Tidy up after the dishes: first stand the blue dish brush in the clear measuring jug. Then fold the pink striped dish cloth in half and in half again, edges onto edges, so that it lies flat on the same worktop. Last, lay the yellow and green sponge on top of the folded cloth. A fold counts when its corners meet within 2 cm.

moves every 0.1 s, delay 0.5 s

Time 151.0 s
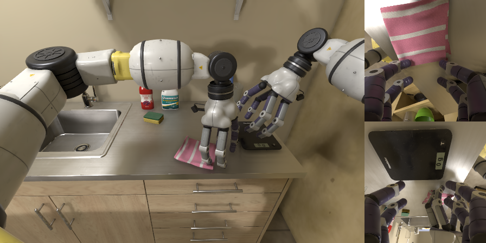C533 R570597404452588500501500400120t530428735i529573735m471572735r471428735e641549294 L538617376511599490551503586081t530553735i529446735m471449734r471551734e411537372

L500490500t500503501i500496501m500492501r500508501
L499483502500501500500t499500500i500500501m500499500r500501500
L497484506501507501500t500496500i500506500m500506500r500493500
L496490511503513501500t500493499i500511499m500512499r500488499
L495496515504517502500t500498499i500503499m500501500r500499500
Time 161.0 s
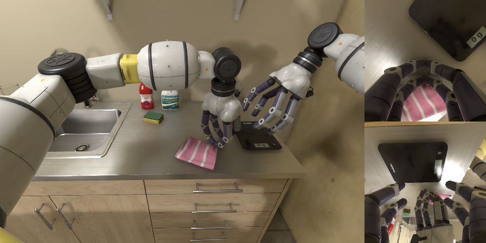C533 R578593404453588499501500400120t530428735i529573735m471572735r471428735e642547293 L540617400509599513568503427000t529509736i529489736m471488735r471510735e416541372

L500491500t500489495
L499485500500499500500t500490496r500488495
L493485503500493500500t500501498i500503496m500501497r500500497
L487490507500487500500t500517500i500481499m500480500r500521500
L482494511500483500500t500535500i500475499m500467500r500533500
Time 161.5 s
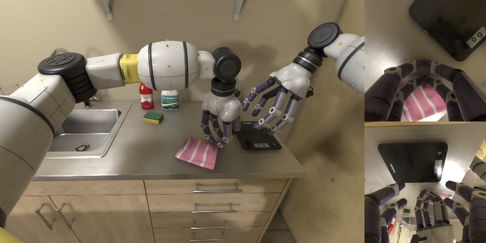C533 R578593404453588499501500400120t530428735i529573735m471572735r471428735e642547292 L540617400509599513568503427000t529509736i529489736m471488735r471510735e416541372

L482496510500483500500t500529500i500466501m500468501r500533501
L482497510500482500500t500520499i500478500
L482497510500482501500
L483498510500484501500
L485498508500486501500
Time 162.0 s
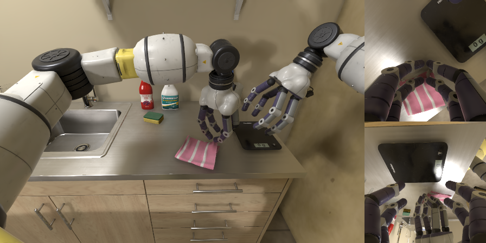C533 R578593404452588500501500400120t530428735i529573735m471572735r471428735e642547292 L536611402507599514577503436014t529520735i529480734m471478734r471521734e414538372

L489498506500489501500
L493498504500493500500
hold
hold
hold
